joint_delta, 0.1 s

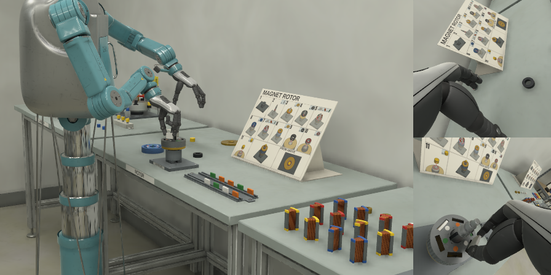R joints 23 12 -66 110 -13 -108 86, 347 -51 131, 0 0 -100, 90 -44 0, 11, tips 16 28 125, 15 64 125, 7 45 63. L joints 50 64 -75 123 35 -54 50, 409 230 193, 0 0 -100, -94 34 0, 96, tips 15 12 123, 22 -105 124, 4 -106 126. Torso joints 495. Base. Camera 430 -2204 551, 2 98 -20, 100 -2 1

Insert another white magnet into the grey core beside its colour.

R500503495495500509496489t501513497i502488497m500500500 Lt500500500i500500500m500501500 B500500500
